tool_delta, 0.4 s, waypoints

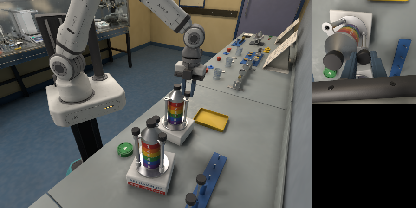R 129 371 635, 0 100 0, 91 0 -42, 25. Base. Camera 613, 0 56 83, 100 0 0

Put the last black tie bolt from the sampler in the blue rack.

R500499498500500392495 B500500500
